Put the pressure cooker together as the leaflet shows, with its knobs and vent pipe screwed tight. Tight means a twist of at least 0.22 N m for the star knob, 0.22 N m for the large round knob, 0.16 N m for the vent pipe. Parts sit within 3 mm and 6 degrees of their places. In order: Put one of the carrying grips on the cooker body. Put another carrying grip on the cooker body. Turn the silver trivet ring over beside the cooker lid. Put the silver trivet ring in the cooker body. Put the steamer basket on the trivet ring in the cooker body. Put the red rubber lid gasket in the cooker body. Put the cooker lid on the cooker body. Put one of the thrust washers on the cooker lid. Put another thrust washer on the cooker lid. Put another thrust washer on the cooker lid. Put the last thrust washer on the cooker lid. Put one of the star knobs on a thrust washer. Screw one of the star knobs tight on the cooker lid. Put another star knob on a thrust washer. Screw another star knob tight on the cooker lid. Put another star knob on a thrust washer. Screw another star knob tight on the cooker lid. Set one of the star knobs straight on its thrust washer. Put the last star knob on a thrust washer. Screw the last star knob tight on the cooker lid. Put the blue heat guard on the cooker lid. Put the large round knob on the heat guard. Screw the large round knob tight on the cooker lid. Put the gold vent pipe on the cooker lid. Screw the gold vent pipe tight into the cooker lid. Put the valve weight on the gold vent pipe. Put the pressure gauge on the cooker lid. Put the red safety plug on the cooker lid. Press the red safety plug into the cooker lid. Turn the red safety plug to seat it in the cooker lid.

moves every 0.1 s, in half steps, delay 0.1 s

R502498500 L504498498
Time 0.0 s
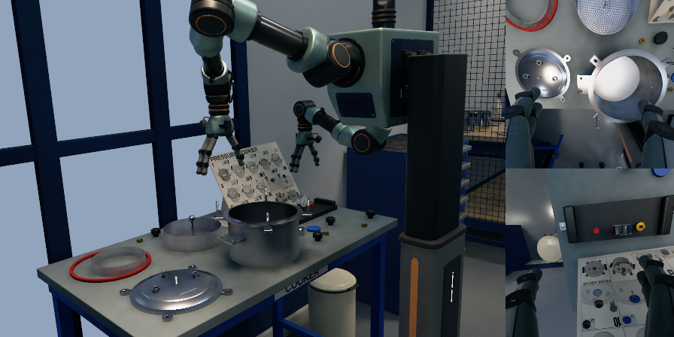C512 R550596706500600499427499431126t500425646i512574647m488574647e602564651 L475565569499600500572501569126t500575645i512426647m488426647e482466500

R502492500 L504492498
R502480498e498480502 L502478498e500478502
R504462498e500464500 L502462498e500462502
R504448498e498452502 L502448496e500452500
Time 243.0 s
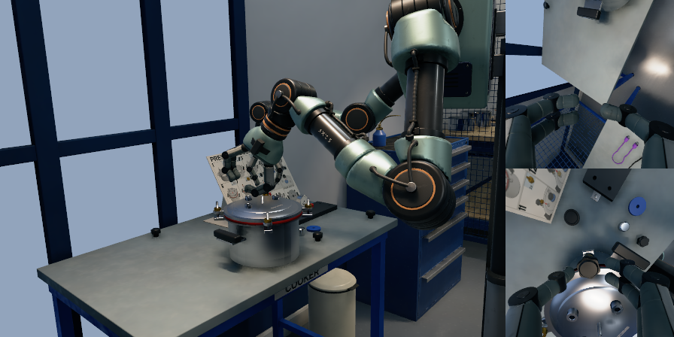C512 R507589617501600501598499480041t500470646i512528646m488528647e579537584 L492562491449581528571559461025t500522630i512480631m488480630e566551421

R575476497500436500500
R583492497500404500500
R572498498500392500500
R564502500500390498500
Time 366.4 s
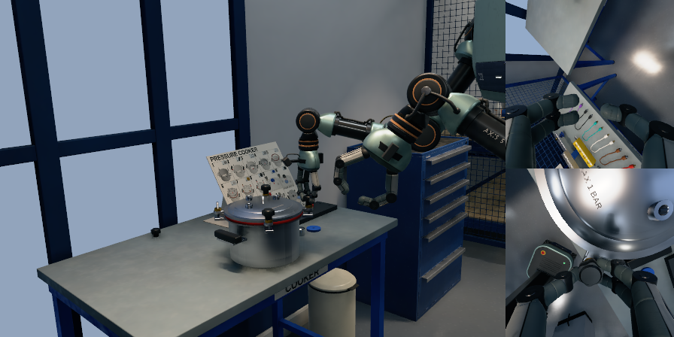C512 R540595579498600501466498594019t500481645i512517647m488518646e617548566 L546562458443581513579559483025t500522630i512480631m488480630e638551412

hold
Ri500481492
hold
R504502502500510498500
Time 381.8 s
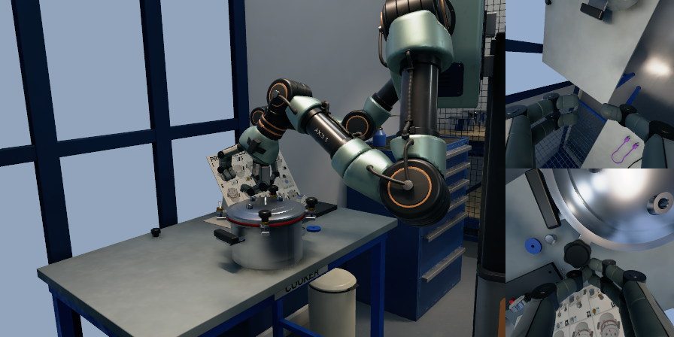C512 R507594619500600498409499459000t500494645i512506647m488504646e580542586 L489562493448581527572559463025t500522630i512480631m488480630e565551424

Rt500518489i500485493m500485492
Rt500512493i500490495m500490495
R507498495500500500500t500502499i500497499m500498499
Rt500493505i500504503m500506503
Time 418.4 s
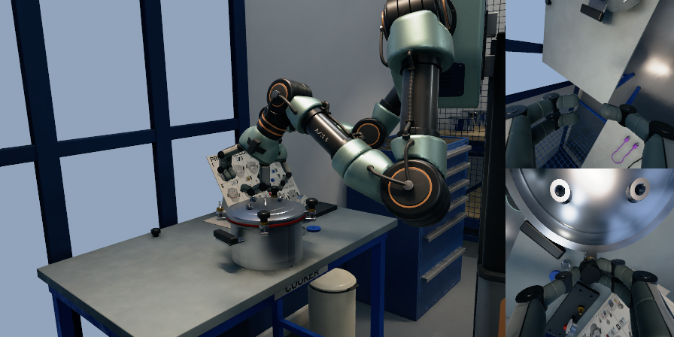C512 R515594612499600499401499513019t500481644i512517646m488517646e586548579 L489562493448581527572559463025t500522630i512480631m488480630e565552425

hold
hold
hold
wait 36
R502506500500514500500
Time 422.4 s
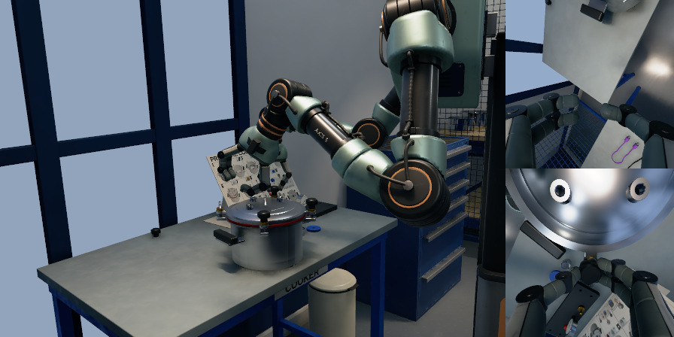C512 R515594612499600499401499514019t500481644i512517646m488518646e586548579 L489562493448581527572559463025t500522630i512480631m488480630e565552425

R502506500500528500500
R500506498500536500500
R500506498500534500500
R500506500500522500500
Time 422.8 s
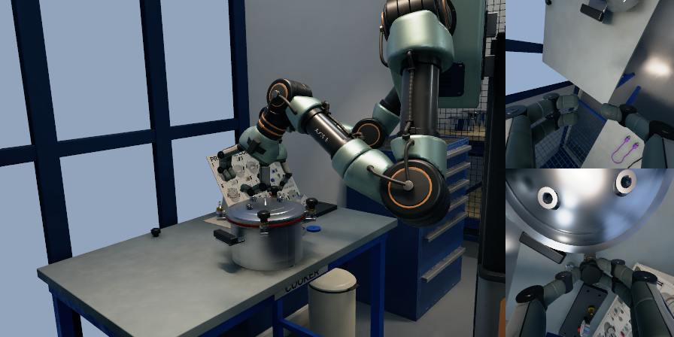C512 R515594612499600499405499532020t500481644i512517647m488518646e586548579 L489562493448581527572559463025t500522630i512480631m488480630e565552425

R500506500500510500500
hold
hold
hold
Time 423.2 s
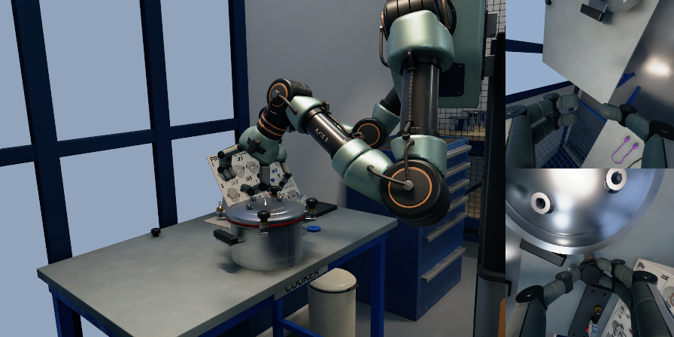C512 R515594612499600499408499538019t500481644i512517646m488518646e586548579 L489562493448581527572559463025t500522630i512480631m488480630e565552425

hold
hold
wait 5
R502506500500502500500
R502506500500512500500
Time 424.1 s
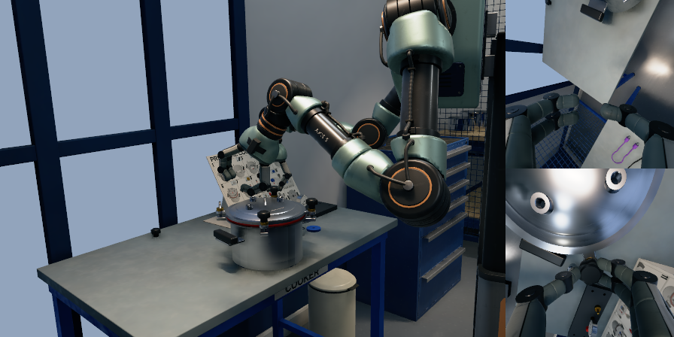C512 R515594612498600499408499538019t500481644i512517646m488518646e586548579 L489562493448581527572559463025t500522630i512480631m488480630e565552425

R502506500500522500500
R500506500500528500500
R500506500500528500500
R500506500500518500500
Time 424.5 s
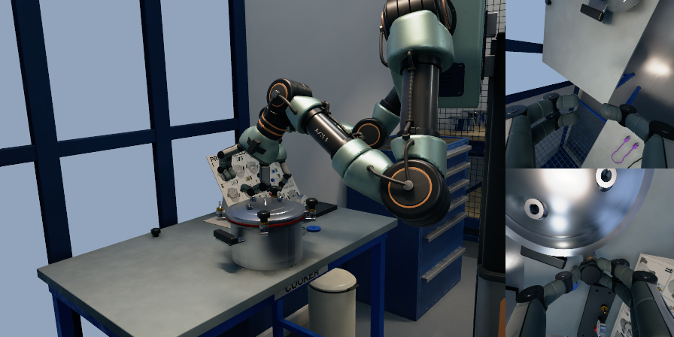C512 R515594612498600500413499549019t500481644i512517647m488518646e586548579 L489562493448581527572559463025t500522630i512480631m488480630e565552425

hold
hold
hold
hold
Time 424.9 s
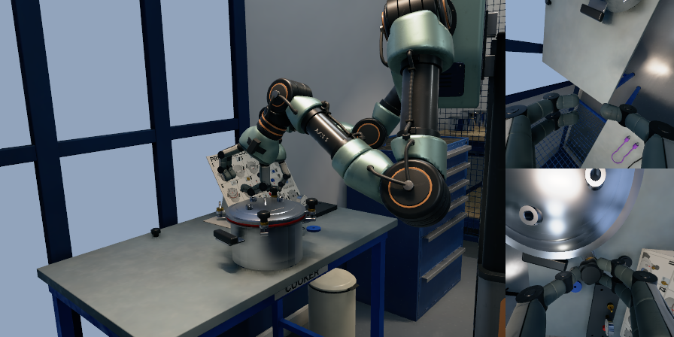C512 R515594612498600500417499556019t500481644i512517646m488518646e586548579 L489562493448581527572559463025t500522630i512480631m488480630e565552425

hold
hold
hold
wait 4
R500506500500512500500
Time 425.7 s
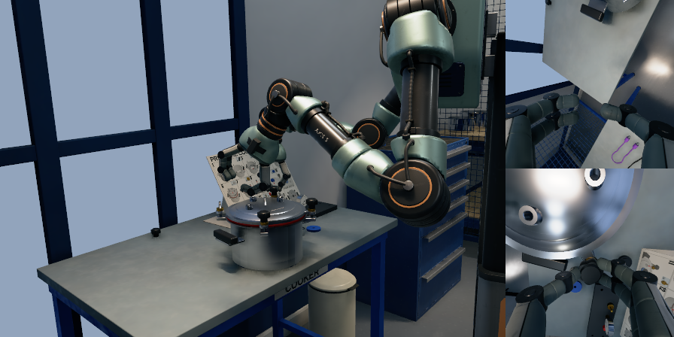C512 R515594612498600500417499556019t500481644i512517646m488518646e586548579 L489562493448581527572559463025t500522630i512480631m488480630e565552425

R500506500500522500500
R500506500498528500500
R500506502498528500500
R500506502500518500500
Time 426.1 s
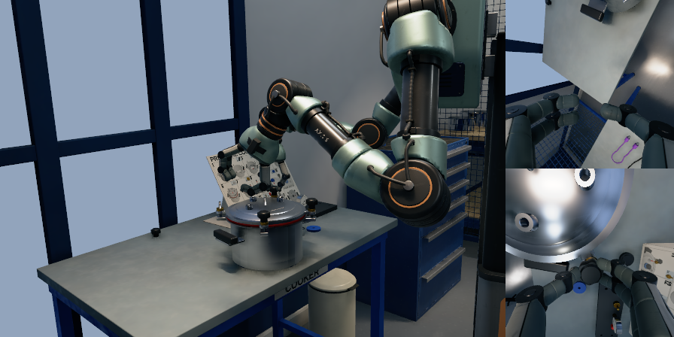C512 R515594611498600500424499565019t500481644i512517646m488518646e586548579 L489562493448581527572559463025t500522630i512480631m488480630e565552425

hold
hold
R500506500500502500500
hold
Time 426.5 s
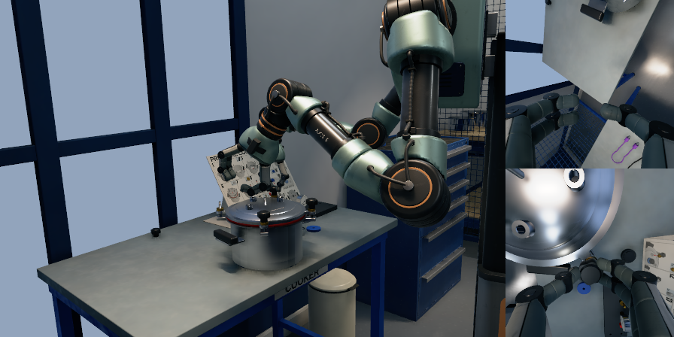C512 R515594611498600500429499571019t500481644i512517646m488518646e585548579 L489562493448581527572559463025t500522630i512480631m488480630e565552425

hold
hold
hold
hold
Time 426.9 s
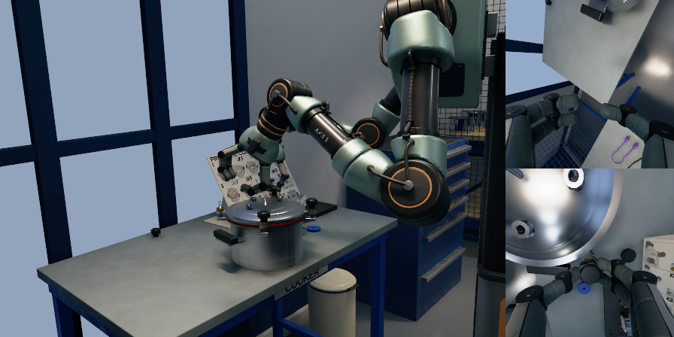C512 R515594611498600500430499571019t500481644i512517646m488517646e585548579 L489562493448581527572559463025t500522630i512480631m488480630e565552425

hold
hold
hold
R500506500500516500500
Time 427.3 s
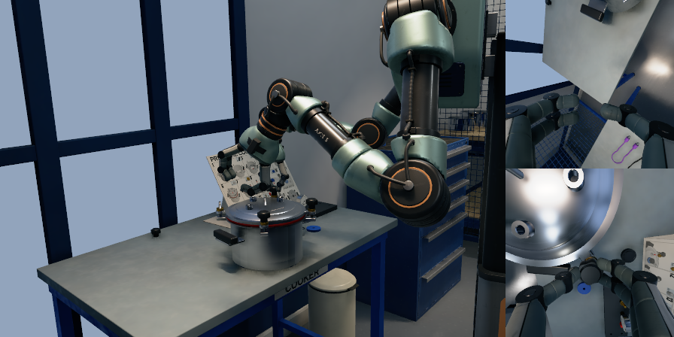C512 R515594611498600500430499571019t500481644i512517646m488517646e585548579 L489562493448581527572559463025t500522630i512480631m488480630e565552425

R500506500500530500500
R500506500500524500500
R500506502
R500506502
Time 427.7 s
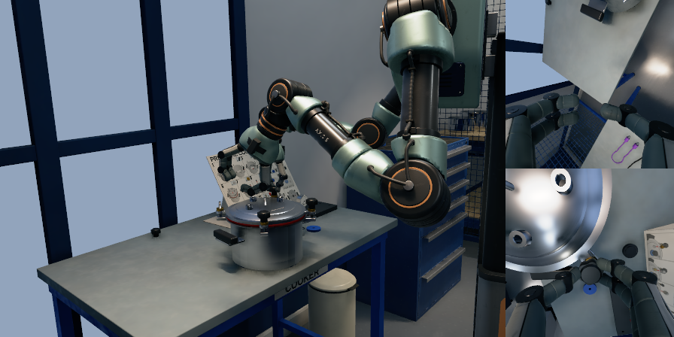C512 R515594611498600500440499580019t500481644i512517646m488518646e585548579 L489562493448581527572559463025t500522630i512480631m488480630e565552425

hold
hold
hold
hold
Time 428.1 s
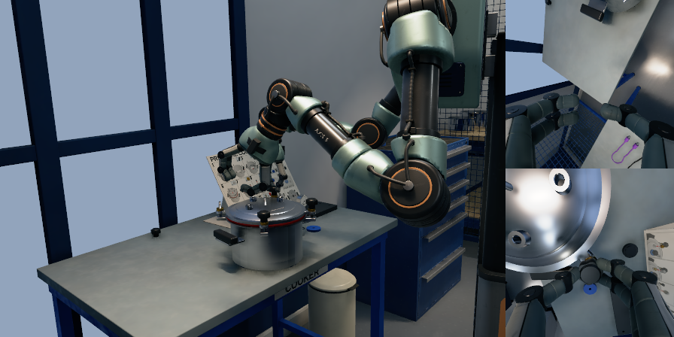C512 R515594611498600500440499580019t500480644i512516646m488517646e585548579 L489562493448581527572559463025t500522630i512480631m488480630e565552425

hold
hold
hold
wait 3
R500506500500516500500
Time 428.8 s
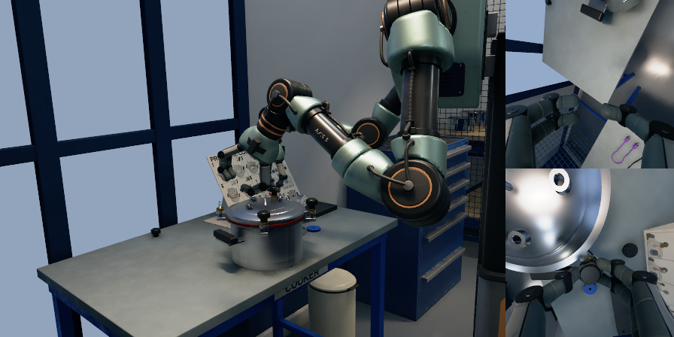C512 R515594611498600500440499580019t500480644i512516646m488517646e585548579 L489562493448581527572559463025t500522630i512480631m488480630e565552425

R500506500500530500500
R500504500500524500500
hold
hold
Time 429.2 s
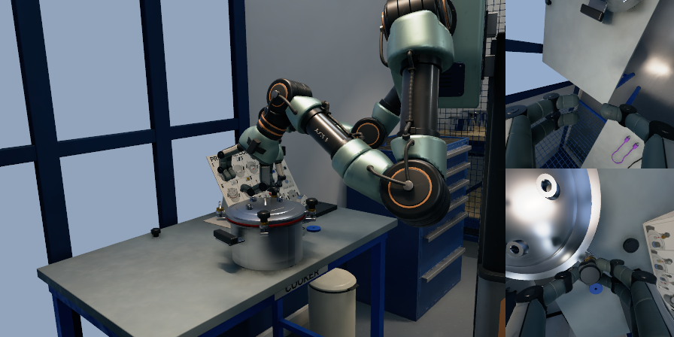C512 R515594611498600500451499587019t500480644i512516646m488517646e585548579 L489562493448581527572559463025t500522630i512480631m488480630e565552425

hold
hold
hold
hold
